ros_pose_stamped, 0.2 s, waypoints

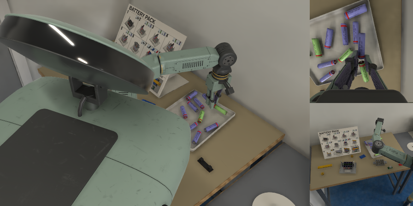R 797 -116 68, 6 7 -100, 78 -63 0, 17. Base. Camera -191 -277 925, 69 29 -67, 40 -92 0
pose: {position: {x: 0.7973, y: -0.1161, z: 0.0683}, orientation: {x: -0.902, y: -0.430, z: -0.040, w: 0.019}}
gripper: {position: 0.0167}
base: {forward: 0.0000, left: 0.0000, turn_left: 0.000}

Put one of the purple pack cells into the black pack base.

pose: {position: {x: 0.7968, y: -0.1136, z: 0.0763}, orientation: {x: -0.901, y: -0.432, z: -0.042, w: 0.016}}
gripper: {position: 0.0003}
base: {forward: 0.0000, left: 0.0001, turn_left: 0.000}
